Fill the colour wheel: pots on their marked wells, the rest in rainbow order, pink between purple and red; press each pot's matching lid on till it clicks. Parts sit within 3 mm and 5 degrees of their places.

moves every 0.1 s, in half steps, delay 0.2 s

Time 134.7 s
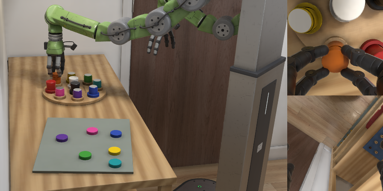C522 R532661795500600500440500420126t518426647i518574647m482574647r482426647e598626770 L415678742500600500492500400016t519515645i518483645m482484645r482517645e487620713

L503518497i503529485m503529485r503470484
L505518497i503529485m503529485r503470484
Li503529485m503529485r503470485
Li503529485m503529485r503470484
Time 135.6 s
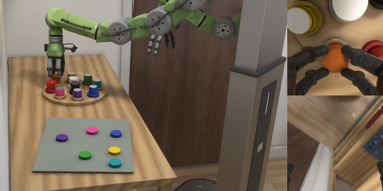C522 R532661795499600500440500420126t518426647i518574647m482574647r482426647e598626770 L415680742499600501492501400017t519516645i518483645m482484645r482517645e487620713

L504498499t499502500i500498500m500498500r500502500
Lt499503500i500497500m500498500r500502500
L504486499t499511500i500490500m500490500r500510500
L504464499t499513501i500488501m500487501r500512501
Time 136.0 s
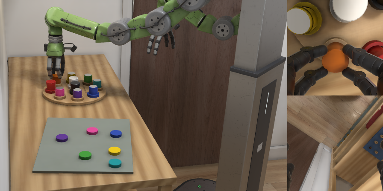C522 R532661795500600500440500420126t518426647i518574647m482574647r482426647e598626770 L415680742500600500492500400021t520518645i518481645m482482646r482519646e487620713

L507448492500498500500t499510501i500491501m500490501
L516450476500496500500t500503501i500496501m500496501r500504501
L531464449500494500500
L544482419500492500500t500499500i500501500r500499500
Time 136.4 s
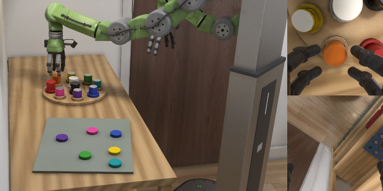C522 R532661795500600500440500420126t518426647i518574647m482574647r482426647e598626770 L415674741500600500492500400044t518530646i518470646m482470646r482529646e488620712

L552494401499492497500i500501500
L553498397499492497500
L551498396499492497500
L552502395499492497500
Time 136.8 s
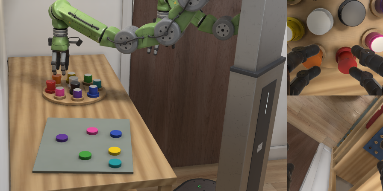C522 R532661795500600500440500420126t518426647i518574647m482574647r482426647e598626770 L423669727499600501497501400044t518530647i518470647m482470647r482530647e495627704

L553502395499492497500
L555500398499492497500
L555498398499492497500
L555500396499492497500
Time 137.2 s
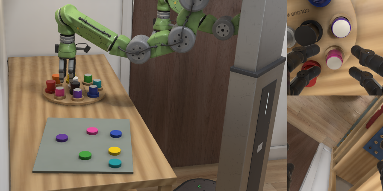C522 R532661795500600500440500420126t518426647i518574647m482574647r482426647e598626770 L433669705499600501503501400044t518530647i518470647m482470647r482530647e506633694

L555502396499492497500
L553502395496492499500
L552502395498492499500
L551500396499492497500
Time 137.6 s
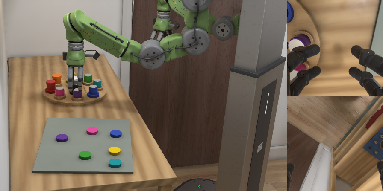C522 R532661795500600500440500420126t518426647i518574647m482574647r482426647e598626770 L444669684499600501509501400044t518530647i518470647m482470647r482530647e518634685

L553500397499492497500
L555500398499492497500
L555500398498492499500
L555500398498492499500
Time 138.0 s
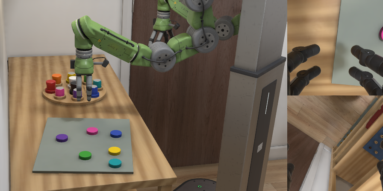C522 R532661795500600500440500420126t518426647i518574647m482574647r482426647e598626770 L455670662499600501514501401044t518530647i518470647m482470647r482530647e526634680

L555500396498492499500
L553498397498492499500
L553498397498490499500
L552498395498490499500
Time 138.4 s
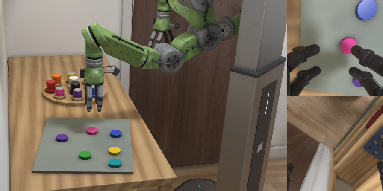C522 R532661795500600500440500420126t518426647i518574647m482574647r482426647e598626770 L466670641499600501520501402044t518530647i518470647m482470647r482530647e530634675

L553502395499492497500
L553506397498492499500
L550522405498492499500
L543544421498492499500
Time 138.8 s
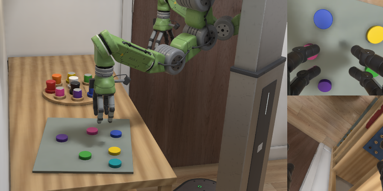C522 R532661795500600500440500420126t518426647i518574647m482574647r482426647e598626770 L476670619500600501526501403044t518530647i518470647m482470647r482530647e531632667

L532552445498494499500
L519542472
L509524492
hold
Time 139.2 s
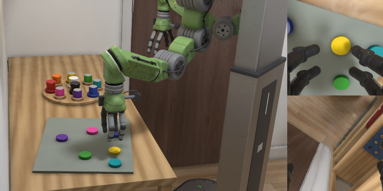C522 R532661795500600500440500420126t518426647i518574647m482574647r482426647e598626770 L485678602500600501531501405044t518530647i518470647m482470647r482530647e531636660

hold
hold
hold
L502518501
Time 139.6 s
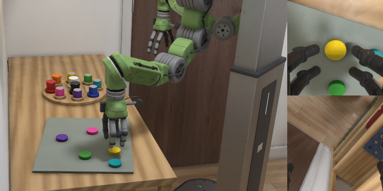C522 R532661795500600500440500420126t518426647i518574647m482574647r482426647e598626770 L486681601500600501531501405044t518530647i518470647m482470647r482530647e532637660

L502536501t500498500i500502500m500502500r500498500
L503542503t500496499i500506499m500506499r500494499
L503536503t500498500i500502500m500502500r500498500
L504524501t500494500i500506500m500507500r500494500
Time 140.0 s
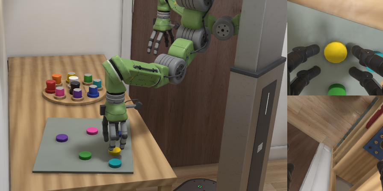C522 R532661795500600500440500420126t518426647i518574647m482574647r482426647e598626770 L486685601500600501531501405043t518530647i518471647m482470647r482530647e532639660

L504514501t500489500i500510500m500510500r500490500
Lt500489500i500512500m500512500r500488500
Lt500497499i500506498m500506498r500494498
Lt500490495i500517493m500518493r500484493
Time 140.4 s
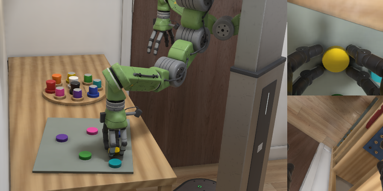C522 R532661795500600500440500420126t518426647i518574647m482574647r482426647e598626770 L486690601500600500531500405029t518522646i518477647m482477647r482523646e533642661

Lt500481491i500528486m500529486r500472486
L502500501t500478490i500530485m500531484r500468484
L502478501t499480491m500530485r500469485
L499454502
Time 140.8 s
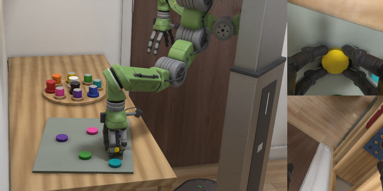C522 R532661795500600500440500420126t518426647i518574647m482574647r482426647e598626770 L486690601500600500531500405018t519517645i518483645m482482645r482519645e533642661

L493428515
L486420538
L474436565500502500500
L462460589500504500500
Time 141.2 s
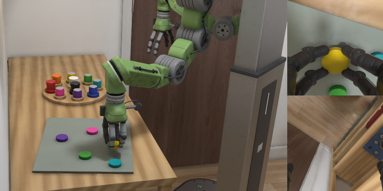C522 R532661795500600500440500420126t518426647i518574647m482574647r482426647e598626770 L485682602500600500531500405016t520516645i518484645m482483645r482518645e532639661

L456482602503504499500
L455494605503504499500
L457498606503504499500
L459496607502504501500
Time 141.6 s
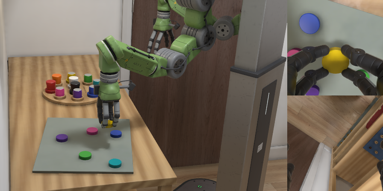C522 R532661795500600500440500420126t518426647i518574647m482574647r482426647e598626770 L478673618500600499530500404015t520515645i518484645m482483645r482518645e532636668

L461498607502504501500
L461498605502504501500
L463498606502504501500
L463498606502504501500
